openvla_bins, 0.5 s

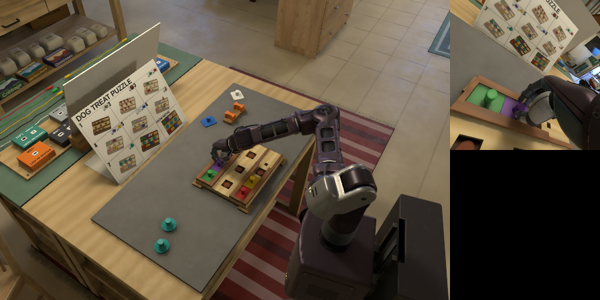R -21 39 1394, -6 69 72, -68 -56 48, 15, tips 12 25 104, 20 53 106, 4 53 105, -9 36 47, -18 35 43. Base. Camera 1120, 0 -68 -73

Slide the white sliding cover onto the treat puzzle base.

128 116 114 128 128 128 109 129 123 128 127 135 128 129 135 128 128 127 134 127 127 131 128 128 128
